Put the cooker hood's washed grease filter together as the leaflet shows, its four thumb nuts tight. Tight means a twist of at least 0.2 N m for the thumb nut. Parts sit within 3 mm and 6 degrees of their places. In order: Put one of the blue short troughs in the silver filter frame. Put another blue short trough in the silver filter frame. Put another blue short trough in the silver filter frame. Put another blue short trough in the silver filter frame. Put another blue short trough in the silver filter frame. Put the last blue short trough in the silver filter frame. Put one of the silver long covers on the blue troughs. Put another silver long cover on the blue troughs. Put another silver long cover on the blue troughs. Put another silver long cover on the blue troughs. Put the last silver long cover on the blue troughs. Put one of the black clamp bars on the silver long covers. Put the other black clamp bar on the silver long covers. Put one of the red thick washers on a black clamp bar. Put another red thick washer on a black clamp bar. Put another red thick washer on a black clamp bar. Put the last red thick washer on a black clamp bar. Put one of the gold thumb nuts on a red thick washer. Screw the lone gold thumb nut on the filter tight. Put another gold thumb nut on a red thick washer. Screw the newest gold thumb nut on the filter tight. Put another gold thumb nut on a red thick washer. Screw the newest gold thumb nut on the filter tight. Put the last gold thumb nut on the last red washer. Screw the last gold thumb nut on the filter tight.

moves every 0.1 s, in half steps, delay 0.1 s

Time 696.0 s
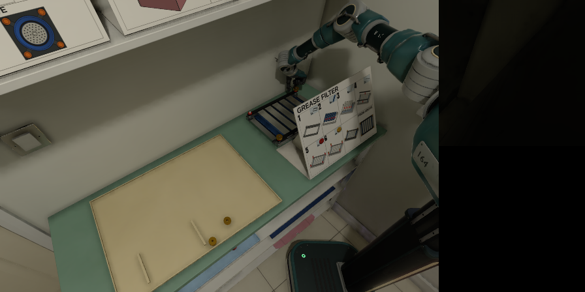C549 R580682507501600500577499564014t515526625i515568626m507543574r490540566l479539559e600578442

R508498496500456502500
R508498496500454500500
R508498496500446500500
R508498498500440500500
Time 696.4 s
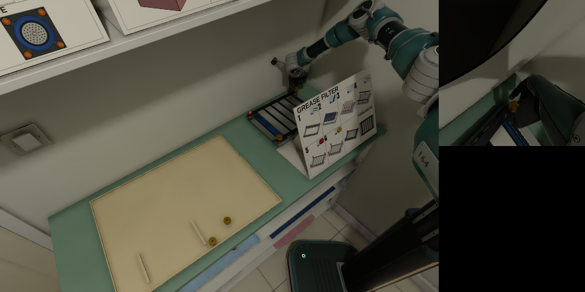C549 R581682507501600500552499586014t515526625i515568626m507543574r490540566l479539559e611576443

R508498498502438500500
R506496498502438502500
R502496496500440502500
R502498496500446500500
